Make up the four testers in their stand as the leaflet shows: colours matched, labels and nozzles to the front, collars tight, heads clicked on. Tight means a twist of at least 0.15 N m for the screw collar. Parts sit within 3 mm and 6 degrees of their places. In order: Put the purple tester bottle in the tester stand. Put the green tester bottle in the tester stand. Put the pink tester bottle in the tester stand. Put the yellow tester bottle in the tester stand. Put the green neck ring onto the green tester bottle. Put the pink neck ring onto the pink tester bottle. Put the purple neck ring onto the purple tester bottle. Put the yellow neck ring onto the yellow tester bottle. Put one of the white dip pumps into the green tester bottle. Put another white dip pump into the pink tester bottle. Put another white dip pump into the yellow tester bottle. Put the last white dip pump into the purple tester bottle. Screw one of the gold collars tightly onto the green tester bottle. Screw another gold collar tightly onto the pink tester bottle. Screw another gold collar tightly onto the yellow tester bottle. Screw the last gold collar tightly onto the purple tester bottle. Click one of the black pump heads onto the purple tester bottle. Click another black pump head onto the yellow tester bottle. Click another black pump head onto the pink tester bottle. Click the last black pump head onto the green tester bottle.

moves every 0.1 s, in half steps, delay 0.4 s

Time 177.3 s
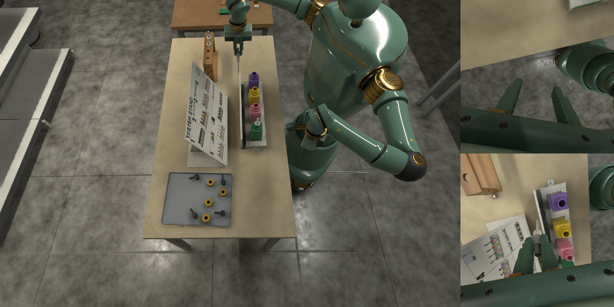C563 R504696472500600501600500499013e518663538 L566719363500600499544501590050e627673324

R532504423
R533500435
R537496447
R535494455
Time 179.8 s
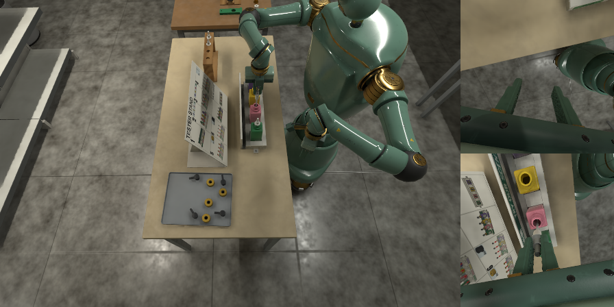C563 R523711430500600500600500499013e516674500 L566719363500600499544501590050e627673324

R498508500e502512500
hold
hold
hold
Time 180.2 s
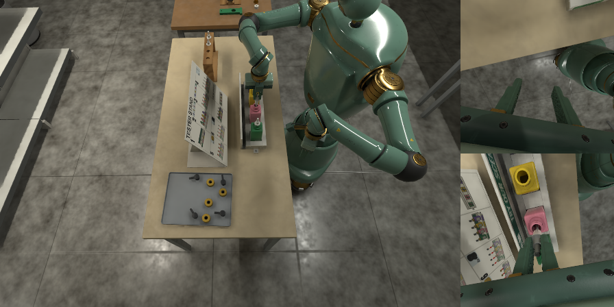C563 R523719430500600500600500499013e515679500 L566719363500600499544501590050e627673324

hold
R502500502
R502504502
R502508504
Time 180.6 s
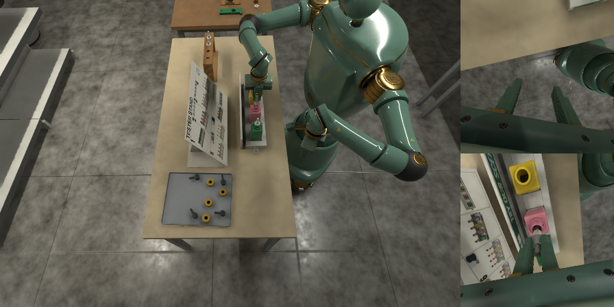C563 R523720430500600500600500499013e516681500 L566719363500600499544501590050e627673324

R502510504
R500514502
R500520500
R500524500
R500524502
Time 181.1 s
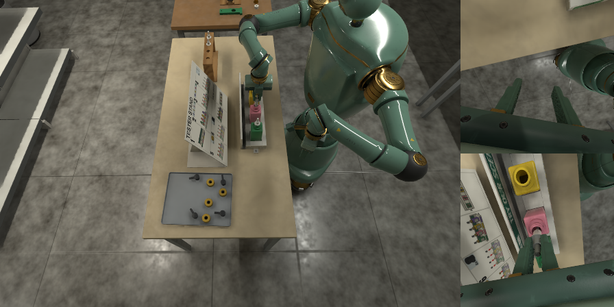C563 R523722431500600500600500499013e516682501 L566719363500600499544501590050e627673324

R500522500
R502520498
R502516500
R500510502
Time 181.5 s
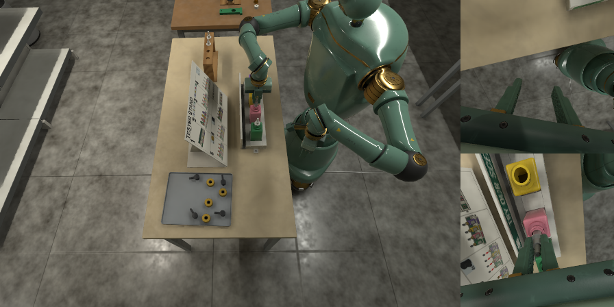C563 R523726431500600500600500499013e516685501 L566719362500600499544501590050e627673324

hold
hold
hold
R502498500500500500519
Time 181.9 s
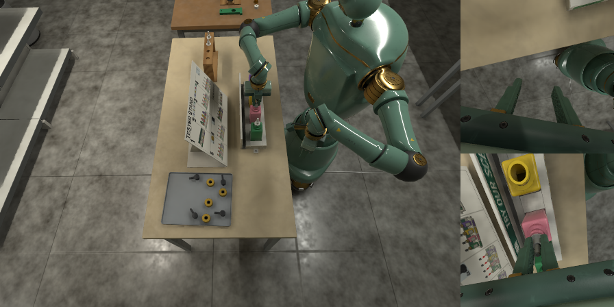C563 R523731430500600500600500499013e516687501 L566719362500600499544501590050e627673324

hold
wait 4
R500500500
hold
hold
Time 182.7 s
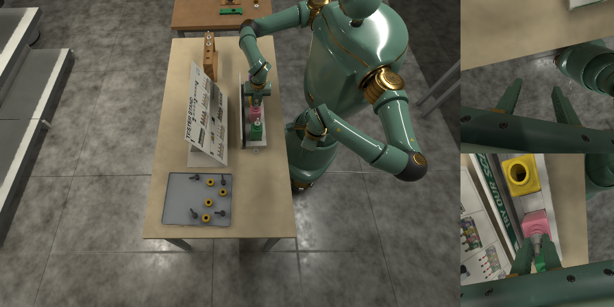C563 R523731431500600500600500499031e516688502 L566719363500600499544501590050e627673324

hold
R500484500
R500464502
R500442510
R496434522e494462514
R479454552
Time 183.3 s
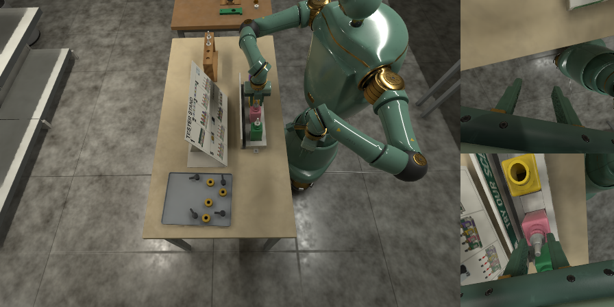C563 R523731430500600500600500499032e516688502 L566719363500600499544501590050e627673324

R462484581
R462498597
R468502599
R468500597e508502592
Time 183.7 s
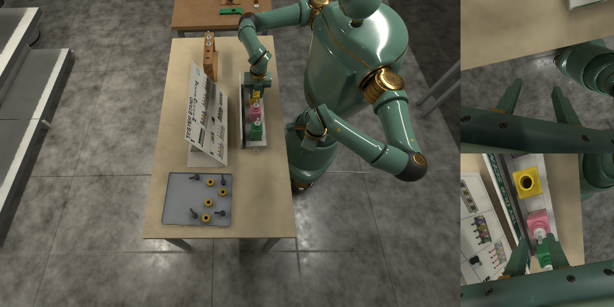C563 R522719434500600500600500499032e515681503 L566719362500600500544501590050e627673324

R464498595
R462500595
R462502597
R466500593
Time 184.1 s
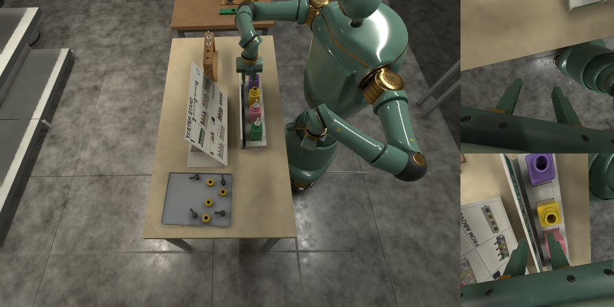C563 R513718455500600500600500499032e514679523 L566719363500600500544501590050e627673324

R468498591
R466500591
R464502593
R462500591
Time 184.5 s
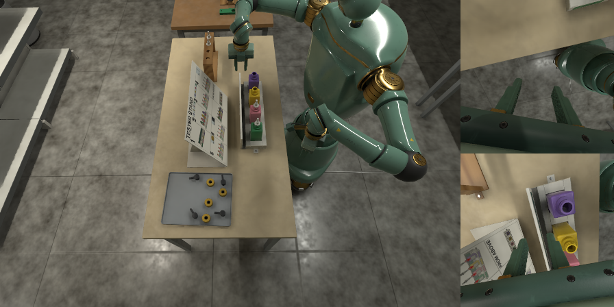C563 R505718476500600500600500499032e519679543 L566719363500600500544501590050e627673324

R458498587
R452500583
R446502581
R440502579
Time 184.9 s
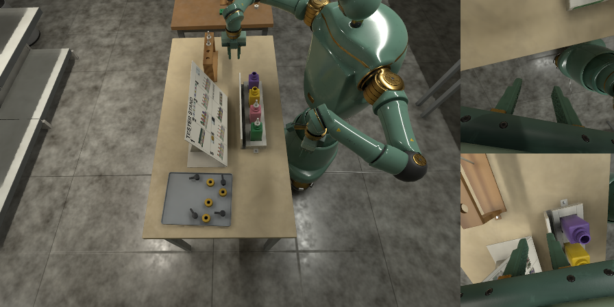C563 R497718496500600500600500499032e526677559 L566719363500600500544501590050e627673324

R438500575
R437500571
R435502569
R435504569
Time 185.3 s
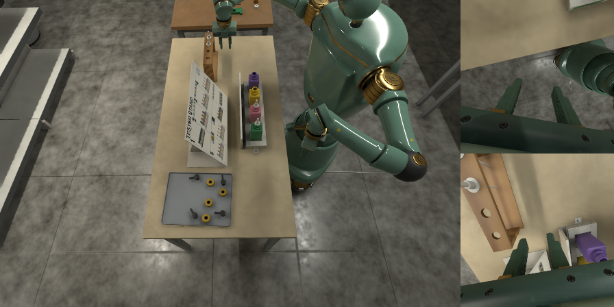C563 R486718514501600500600499499032e533676567 L566719363500600499544501590050e627673324

R441508567
R455516551
R471524531
R488528514
